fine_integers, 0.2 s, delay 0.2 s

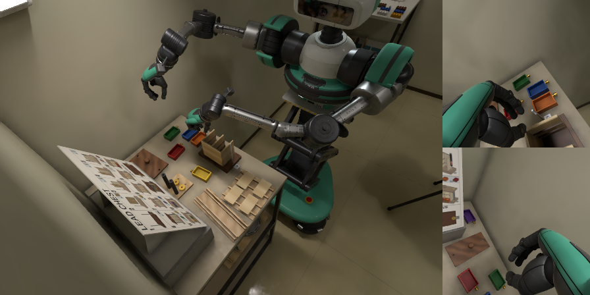R 532 -380 1126, 1 0 -100, 54 -84 0, 15, tips 15 32 124, 23 62 126, 7 62 125, -10 40 66, -21 39 59. L 460 -260 968, -5 -5 -100, -11 99 -4, 13, tips 15 -33 124, 24 -61 125, 7 -61 125, -10 -40 66, -21 -39 60. Base. Camera 862 297 1672, -41 -48 -78, -67 74 -9
53243,-37984,112556,30132,8823,81,1496,1518,3187,12412,2335,6200,12574,667,6165,12514,-990,4017,6570,-2101,3912,5940,46024,-26043,96828,1750,-30814,723,1323,1468,-3256,12418,2381,-6071,12504,652,-6085,12492,-969,-4030,6590,-2130,-3932,5966,0,0,0

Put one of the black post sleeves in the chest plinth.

53389,-38067,113239,30108,8799,-59,1512,1535,3194,12413,2333,6206,12573,669,6170,12515,-992,4020,6585,-2146,3873,5894,46089,-26044,97618,1744,-30833,700,1318,1465,-3261,12395,2437,-6138,12532,650,-6091,12489,-969,-4030,6598,-2118,-3941,5968,16,-1,0
